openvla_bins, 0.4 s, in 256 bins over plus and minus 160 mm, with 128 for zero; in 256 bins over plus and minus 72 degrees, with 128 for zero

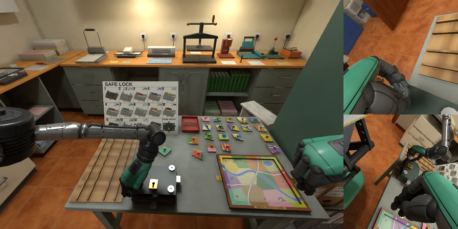R 290 156 310, 1 80 60, -100 -5 7, 0, tips 15 59 118, 23 45 124, 5 41 120, -10 42 59, -21 41 53. L -131 259 518, 1 80 60, 68 -45 58, 16, tips 15 -31 125, 23 -61 125, 6 -63 126, -10 -43 56, -22 -42 51. Base. Head 6 34. Camera 1394, -1 -80 -60

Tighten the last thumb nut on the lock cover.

128 128 128 128 128 128 0 128 128 128 128 128 128 128 128 128 128 128 128 128 128 128 128 127 128 128 149 144 6 129 136 131 128 125 129 128 124 130 128 128 128 128 128 128 128 128 128 128 128
